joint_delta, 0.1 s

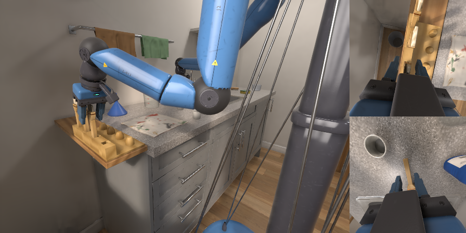R joints 10 39 52 0 -91 -109, 647 -310 980, 0 0 -100, 99 17 0, 35. L joints 30 -3 118 12 -92 -26, 453 376 1023, 42 1 -91, 1 -100 0, 45. Torso joints 829. Base. Camera -110 573 1199, 64 -70 -31, -74 -68 1

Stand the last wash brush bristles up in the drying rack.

R502504477500519498500 L509492527503480496500 B500500500
